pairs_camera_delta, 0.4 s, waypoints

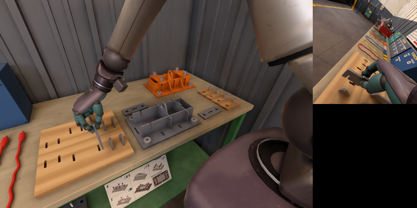R -207 76 475, -1 83 56, -86 28 -42, 1, tips 15 38 125, 24 54 126, 7 55 126, -9 40 59, -21 40 54. Base. Camera 434, 1 -83 -56

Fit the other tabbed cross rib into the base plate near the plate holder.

position x=+37 y=-48 z=+1 rotation rx=-0.3 ry=-0.1 rz=+0.3 grip=-1 thumb thumb_x=+1 thumb_y=+14 thumb_z=-5 index index_x=-2 index_y=-8 index_z=-3 middle middle_x=-1 middle_y=-7 middle_z=-3 ring ring_x=-1 ring_y=+1 ring_z=-2 little little_x=+0 little_y=+1 little_z=-2 | base forward=+0 left=+0 turn_left=+0.0
